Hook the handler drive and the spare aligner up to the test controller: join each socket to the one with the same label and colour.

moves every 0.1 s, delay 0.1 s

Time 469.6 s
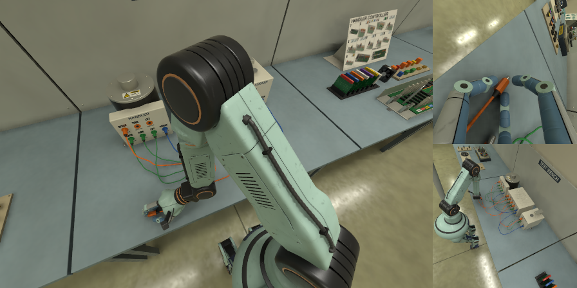C555 R442662285424562480448461576030t500477647i520512646m480511647e496536299 E478555

hold
hold
Rt500498501
Rt500497501
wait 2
Rt500509501i491494500m509494500
Rt500502500i497498499m504497499
Rt500504498i494496497m506496497
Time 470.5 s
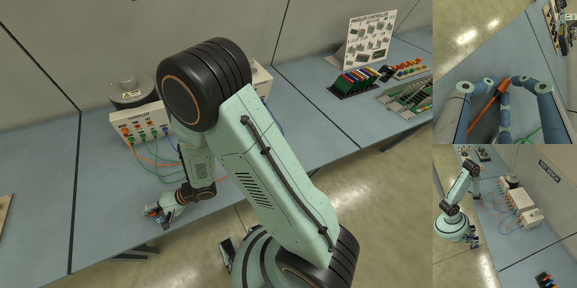C555 R442662285424562480449461576022t500482647i517510647m483510647e495537300 E478555

Rt500503498i496498498m505497497
Rt500505499i496498499m505497499
R500500500m503497500
hold
Rm503496498
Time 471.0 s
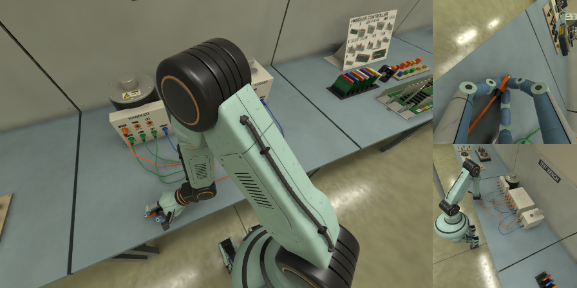C555 R442662285424562480449461576015t500484646i511506644m486510647e495537300 E478555

Rm504495498
hold
hold
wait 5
R500491500
R500482500500501500500
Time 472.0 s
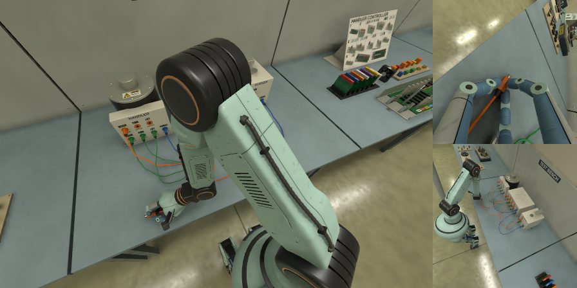C555 R442662285424562480449461576014t500484646i511506644m486509647e495537300 E478555

R499472501500504500500
R498466502500508500500
R494462503500510500500
R490463505500511500500
R488465509500512500500m503494498
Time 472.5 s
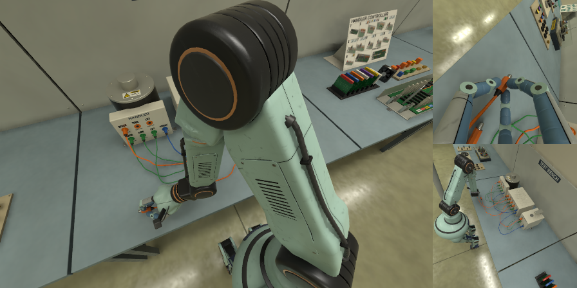C555 R441647286422562488456461581014t500484646i511506644m486509647e505523289 E478555

R489468510500512500500
R492470512500513500500
R494471514500514500500
R494471516500515500500
R494472518501515500500
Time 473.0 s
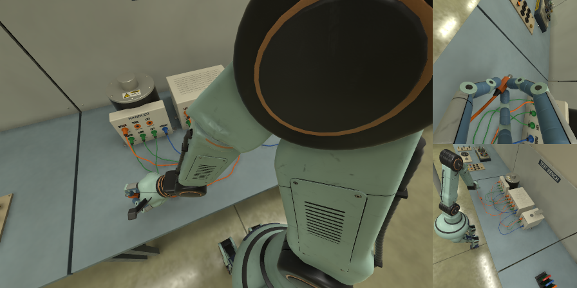C555 R435629293422562507477461589015t500484646i511506644m485509647e519512276 E478555

R493473520501516500500i499499500m504495497
R493475522500516500500
R493478524500516500500
R493480525500516500500
R494485524500515500500m505495497
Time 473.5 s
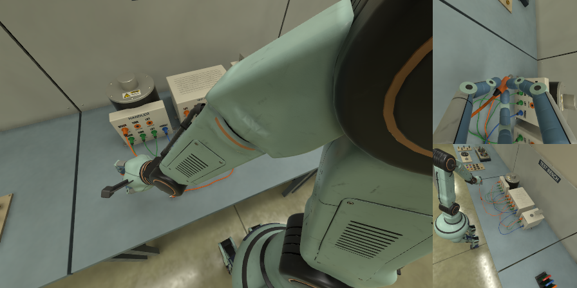C555 R432615305427562530504461592014t500484646i510506644m486508647e528508270 E478555

R495489525501516500500t500505498i498499499m506494497
R496495527501516500500t500504499i499500500m505495498
R496500528500515500500t500505498i499499499m506494497
R498504531500515500500i498499499m507494496
R501507535500515500500i499500500m506494497
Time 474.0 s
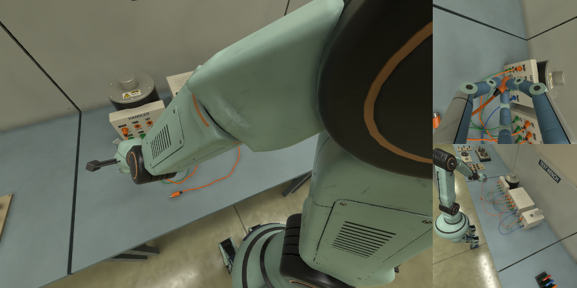C555 R429610319438562548529461587013t500484647i509505644m486508647e525509271 E478555

R504509536500515500500i499500500m506493496
R506512536501515500500t500506497i498499499m507493495
R505515535501515500500t500507497i497498498m508492495
R504517533500515500500m509492495
R503518529500513500500
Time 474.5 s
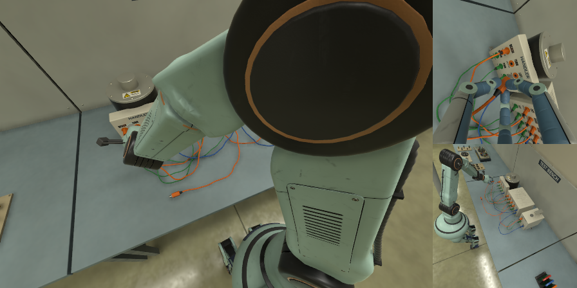C555 R431616339454562564552461576012t500484646i508505644m486508646e515514277 E478555

R503520528501512500500
R501524525501509500500
R500529523500507500500
R498528523500506500500
R496523522500505500500
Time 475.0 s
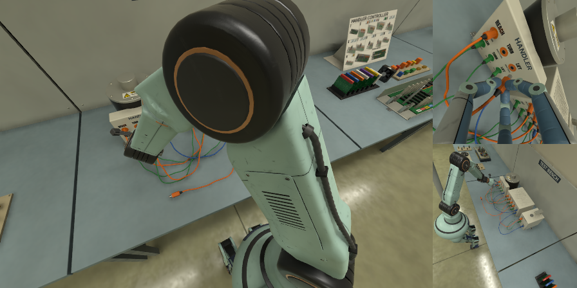C555 R433629354467562571566461564011t500484646i508504643m486508647e503523286 E478555

R494514519i500499500m507492495
R494506515i499499500m508491495
R497501508500500500500t500506497i501500500m507492495
Rt500505498i502501501m505493497
R500500500
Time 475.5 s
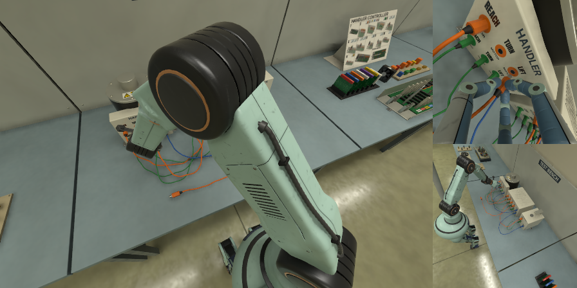C555 R430635363471562573569461561011t500484646i508504643m486508646e497529291 E478555

R500500500t500504498i503502501m503494497
Rt500503499i502501501m503495498
hold
hold
R499500502498500499500
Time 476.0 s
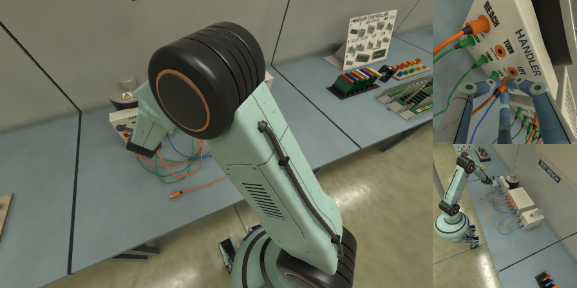C555 R430635363471562573569461561014t500483647i511506644m485508647e497529291 E478555

R498500504497500499500
R497499505497499499500
R497499504497499499500
hold
hold
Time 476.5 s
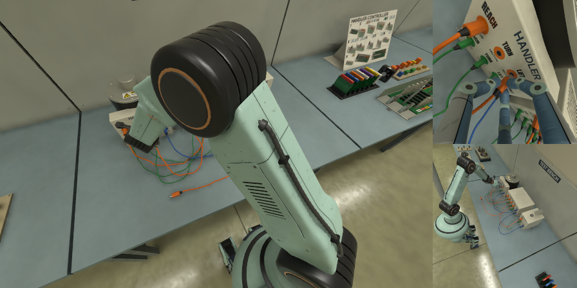C555 R429635365471566570568462563014t500483647i511506645m485508647e498530292 E478555

hold
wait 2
R500500501498500499500
R500501502497500498500
R500501502497500498500
R500501501497500499500
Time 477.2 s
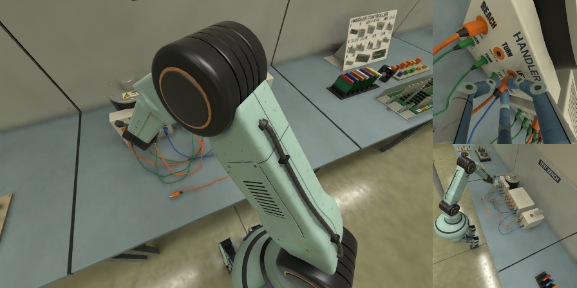C555 R429635366472568568567463564014t500483647i511506645m485508647e498530293 E478555

hold
R500500500499500500500
R500500500
hold
hold
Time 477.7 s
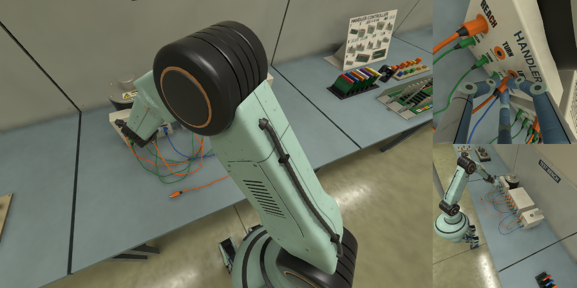C555 R429636366473570566567464565014t500483647i511506645m485508647e498530293 E478555

R500500501
R499500501
R498500501
R498499501t500504498m504497498
R500500502
R501501502
